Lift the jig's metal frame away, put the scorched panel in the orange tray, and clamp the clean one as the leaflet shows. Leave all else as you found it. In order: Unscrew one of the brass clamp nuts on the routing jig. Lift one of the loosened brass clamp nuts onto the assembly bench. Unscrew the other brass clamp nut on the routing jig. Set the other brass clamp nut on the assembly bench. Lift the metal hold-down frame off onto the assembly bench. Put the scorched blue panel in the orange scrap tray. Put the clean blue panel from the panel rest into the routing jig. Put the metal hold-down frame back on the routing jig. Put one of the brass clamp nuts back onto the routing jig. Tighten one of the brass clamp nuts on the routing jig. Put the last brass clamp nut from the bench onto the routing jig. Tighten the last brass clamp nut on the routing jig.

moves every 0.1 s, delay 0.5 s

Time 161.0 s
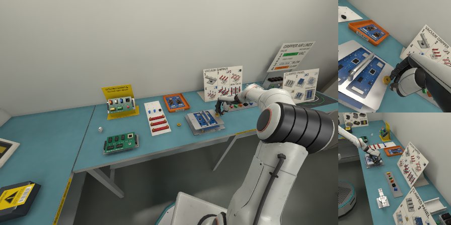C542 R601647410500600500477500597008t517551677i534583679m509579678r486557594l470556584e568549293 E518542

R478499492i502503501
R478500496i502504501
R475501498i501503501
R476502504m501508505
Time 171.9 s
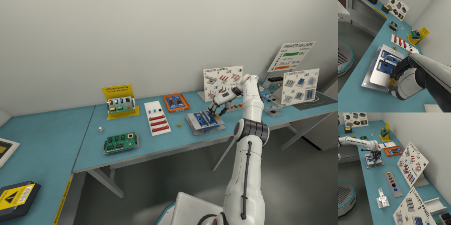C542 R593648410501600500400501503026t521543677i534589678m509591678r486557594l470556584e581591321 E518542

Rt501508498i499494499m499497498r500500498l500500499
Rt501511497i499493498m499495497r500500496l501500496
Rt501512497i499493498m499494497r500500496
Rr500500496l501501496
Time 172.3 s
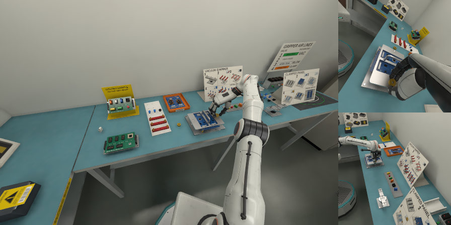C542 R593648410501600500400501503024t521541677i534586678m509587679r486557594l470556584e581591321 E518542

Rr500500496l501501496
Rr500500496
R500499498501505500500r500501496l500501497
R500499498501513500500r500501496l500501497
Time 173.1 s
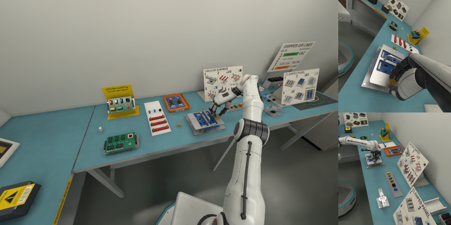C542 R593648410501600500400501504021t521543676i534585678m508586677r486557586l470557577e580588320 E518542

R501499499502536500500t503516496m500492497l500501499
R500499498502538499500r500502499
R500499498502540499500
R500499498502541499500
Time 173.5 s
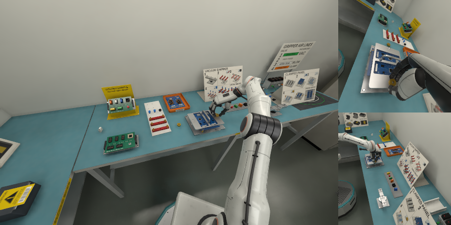C542 R593648410501600499406501533020t520543676i534584678m509586678r486558581l469558574e578571311 E518542

R500499498502538499500
R500499498501533499500
R500499498501528499500
R500499498501525498500
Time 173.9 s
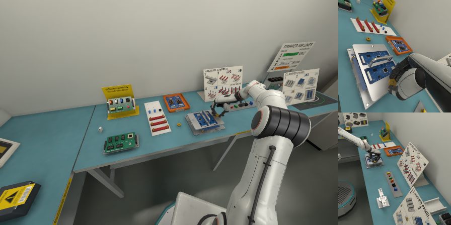C542 R593648409500600498437502578020t520544676i534585679m509586678r486560580l469560572e571554298 E518542

R499499498500522498500
R499499498500521499500
R500499498500520499500
R499499498500518499500
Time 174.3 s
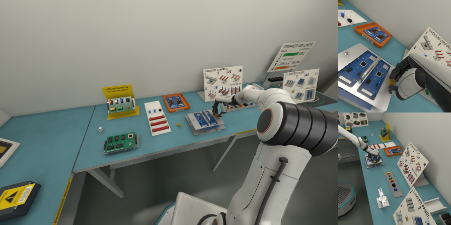C542 R593648409499600499487501599020t521544676i534585679m509586678r486560580l469560572e563545289 E518542

R499499498500518499500
R499499498499518499500
R499499498499520499500
R499499498499522499500i498489496m500492497r500501499
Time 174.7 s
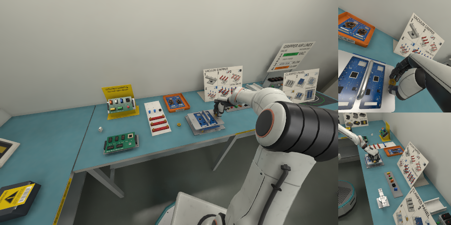C542 R593648408499600500521501598020t521544676i534585679m509586678r486560580l469560572e558543286 E518542

R499499498499525499500
R500499499499529499500
R500499499500534499500
R500499499500539499500
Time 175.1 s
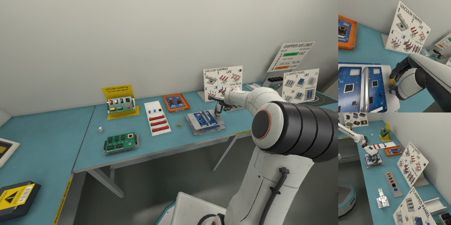C542 R592648408499600500547501588020t521544676i534585679m509586678r486560580l469560572e555542286 E518542

R500499499499542499500
R500498499498541500500
R500498499499542500500
R499498499499541499500
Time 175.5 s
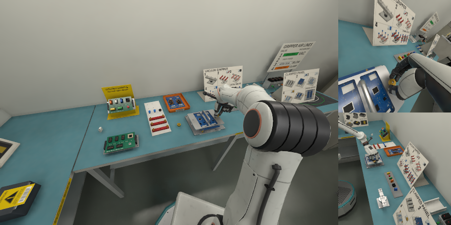C542 R592648408499600500578501563020t521544676i534585678m509586678r486561579l469560572e552544291 E518542

R499499499499539500500
R499499499499535501500
R500499498499532501500
R500499498499520500500
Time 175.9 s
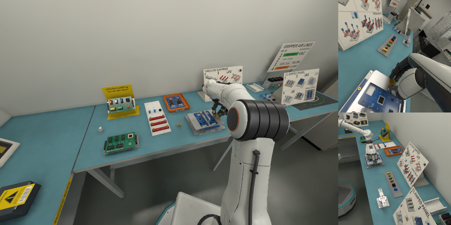C542 R592647409499600501600501505020t521544677i534585678m509586678r486561579l469560572e550554305 E518542

hold
Rt501513496i498491497m499494497
Rt501511497i498492497m500495498
Rt500513497i498491497
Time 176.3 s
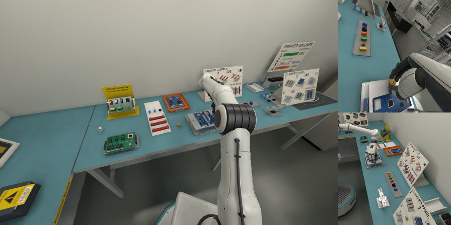C542 R591648409499600501587501450020t521544677i534585678m509586678r486561579l469560572e551571319 E518542

Rt500511497i499492497
Rt500504499i500497499m499498499
Rt500499500i500501500m499500500
Rt500499500m500501500
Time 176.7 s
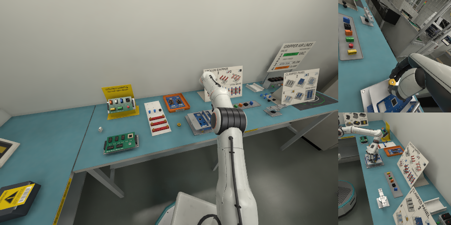C542 R591648409500600500580500441020t521543677i534585678m509585678r486561579l469560572e552575321 E518542

Rt500498500i499502500m500502500
Rt500498500i500502500m500503500
Rt500495500i500506500m500506500r500499501l500499501
R500499499t500491500i500513500m500511500r500498506l501497504
Rt500491500i499513500m500511500r500498505l502496506
Rt500495500i500508500r500498509l501498507
hold
Rr499500505l500500503
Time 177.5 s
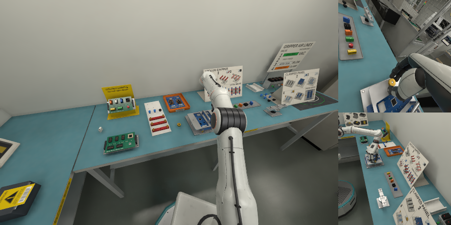C542 R591648409500600500580501441027t521540677i534588678m509589678r486561579l469560572e552575322 E518542

R501499499500499500500r500500503l500500502
R501499499500488500500r500500503l500500502
R500499498500475500500r500500503l501500503
R499498498500468500500r500500502
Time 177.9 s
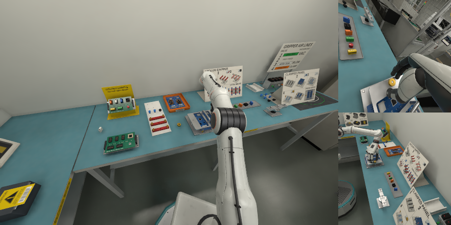C542 R591647409500600500580501441048t521532677i534601678m509600678r486558587l470556579e552575322 E518542

R500498498501463500500
R500498499501460500500
R500498498501459500500
R500498498501458500500
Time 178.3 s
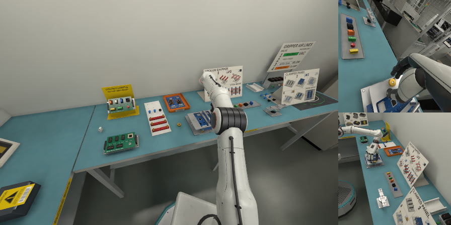C542 R591648409500600500587500451048t521532677i534601678m509601678r486558592l469556582e551568317 E518542

R501498498502459501500
R500498498502462501500
R500498498502466500500
R500499499501469500500
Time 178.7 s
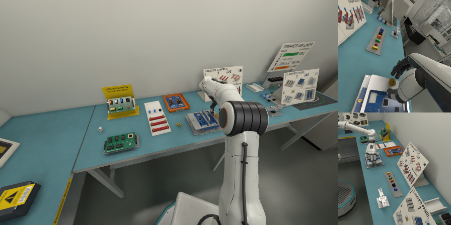C542 R591648409500600498600500507048t521532677i534601678m509601678r486558594l470556584e550552302 E518542

R501499499501474501500
R501498499502477501500
R501498498501479501500
R501498498501481501500
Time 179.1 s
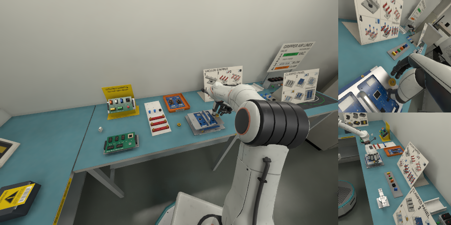C542 R592648408500600498578501562048t521532677i534601678m509601678r486558594l470556584e553544290 E518542

R501498499501482501500
R501499499501482501500
R501499500501482501500
R500499500500481501500
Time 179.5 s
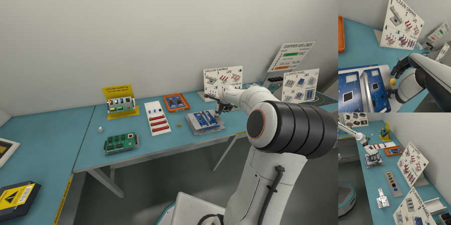C542 R592648408501600498548501588048t521532677i534602678m509601678r486558594l470556584e556542286 E518542

R501499499500479501500
R501499499501477502500
R501498499501475502500
R500499500500473501500
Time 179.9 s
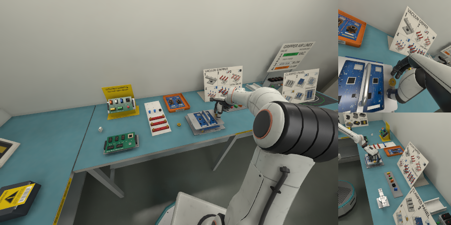C542 R593648408502600499521501598048t521532677i534602678m509601678r486558594l470556584e559543286 E518542

R500500500500469501500
R500500499500463502500
R501499499500463502500
R501499499500478502500
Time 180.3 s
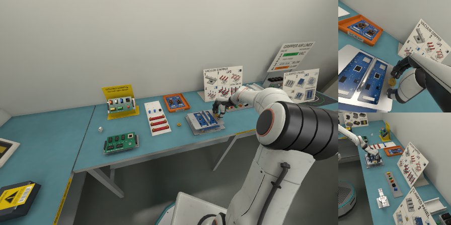C542 R593648409502600499488501599048t521532677i534602678m509601678r486558594l470556584e564546290 E518542

hold
R499499498499500501500
Rt500504500i500495500m500496500
Rt500506500i500494500m500494500
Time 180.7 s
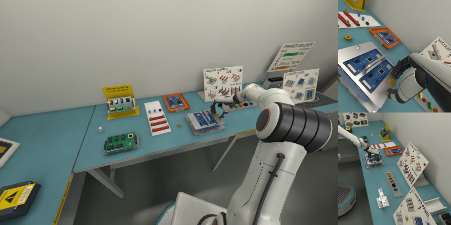C542 R594648409502600501441501581048t521532677i534601678m509601678r486558594l470556584e571555299 E518542

Ri500493500m500494500
Rt500505500i500493500m500494500
Rt500505500i500493500m500494500
Ri500493500m500494500
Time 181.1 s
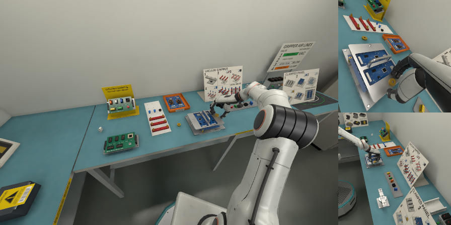C542 R594648409501600500431501573048t521532677i534601678m509601678r486558594l470556584e573556300 E518542

Rt500505500i500493500m500494500
Rt500505500i500493500m500494500
Rt500505500i499498499m500499499
Rt500504499i499496499m500497498
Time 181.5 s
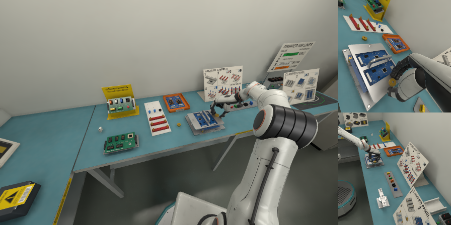C542 R594648409501600500432501573033t521538677i534592679m509593679r486558594l470556584e573556300 E518542

Rt501510497i498494498m500494497r500500497l500500498
Rt502515495i498490497m500490496r500500496l501500496
Rt501511496i499492497m500493497r500500496
Rt501510497r500500496l501501496
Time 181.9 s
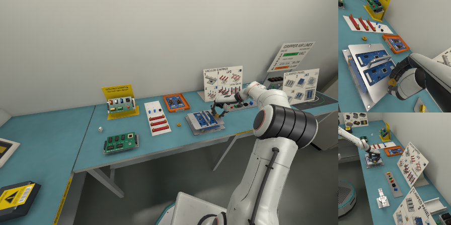C542 R593648409501600500432501573023t521543677i534586679m509588679r486558594l470556584e573556300 E518542

Rr500500496l501501496
Rt501512497m500493498r500500496
Rt501514496i498492497m500492497r499501496l500501497
Rt501516496r499501496l500501497
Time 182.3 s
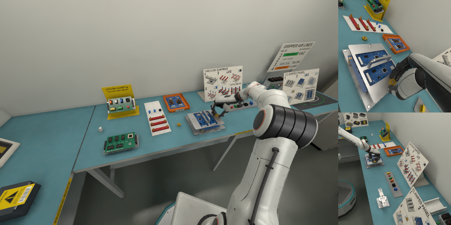C542 R594648409501600500432501573021t521544676i534585678m509587678r486557590l470556581e573556300 E518542

Ri498491498r499501496l500501497
R500498499500504500500m499491497r500501496l500501497
R500498499500519500500t501515496
R500499499500534500500
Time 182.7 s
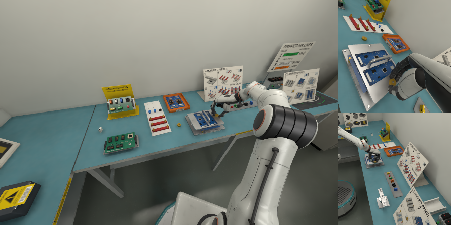C542 R594648409501600500432501573021t521544676i534585678m509587678r486557585l470557577e573556300 E518542

R500499499501537499500t502514496i498492497m500493497r499502499l500501499
R501499499501534499500t504515496i498492497m500492497
R501499499501530499500
R501499498500527499500r500502499
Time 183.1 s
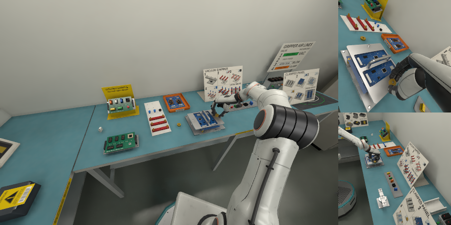C542 R593648409500600499441501581020t521544676i534585679m509586678r486559581l469559573e571554298 E518542

R500499498500523498500t506515496m499491496
R500499499500521498500
R500498499500520499500
R500498498500519499500
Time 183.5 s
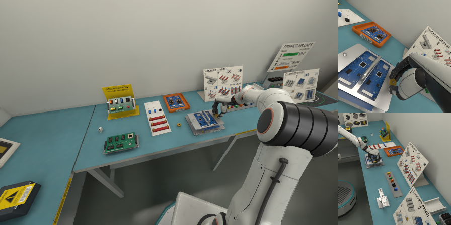C542 R593648409499600499490501599020t518545676i534584678m509587678r485560580l469560572e563545289 E518542

R500498498500518499500
R500498499500519499500
R500499498499521499500t507515496
R500499498499522499500
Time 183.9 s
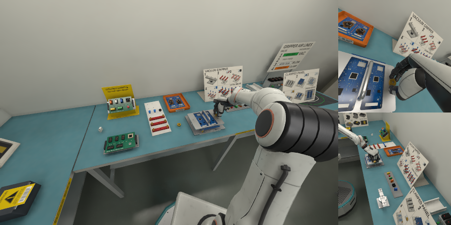C542 R593648408499600499523501597020t519545676i534585678m508587678r486561579l469560572e559543286 E518542

R500499499499526499500
R500499499499530499500t509515496i497491497
R501499498500535499500
R501499498500539499500
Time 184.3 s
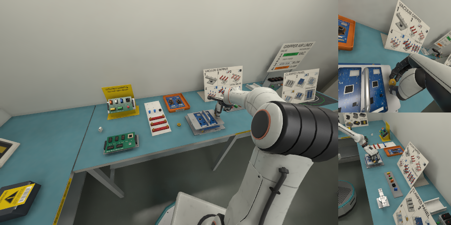C542 R592648408499600500550501587020t518545676i535585678m508587678r486561579l469560572e555542286 E518542

R501500499499542500500
R501500499498543500500
R500501498498542500500
R499503498498540500500
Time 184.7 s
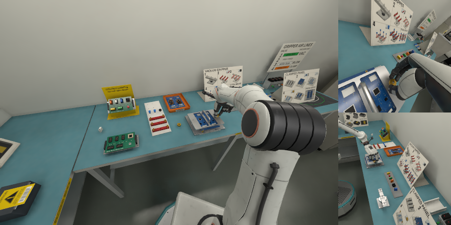C542 R592647409499600500582501557020t521545676i534585678m508587678r486561579l469560572e552544291 E518542

R499506498498538500500t498507498i500497499m500496498r500500501l501499501
R499507499498535501500
R499507499498531501500t500505499i500499500m500496499r500499501
R499507498498519502500
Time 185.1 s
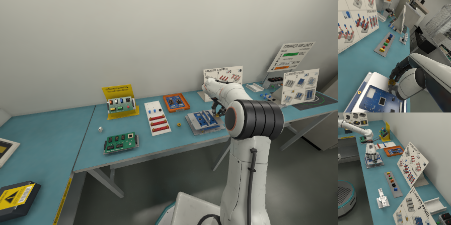C542 R592646409499600502600501496012t524549675i533581677m508584677r486561579l469560572e550554305 E518542

R499507498498507502500t503506499m500494498
hold
Rr499501499
Rl500501500
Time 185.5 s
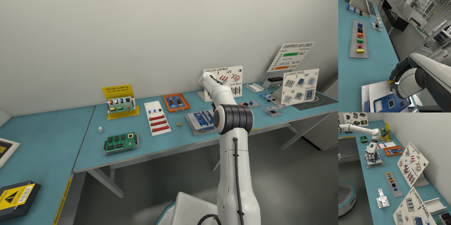C542 R592646410501600502584500446007t520553674i533578676m508584677r486561580l469559573e551571320 E518542

Rt503500499i500503500m500499498r500500502l501500502
Rt502488502i501514502m500508500r500500505l502496504
Rt502480503i500517502m500515501r500497511l501497510
Rt502477503i501520502m500515501r500498506l500498506
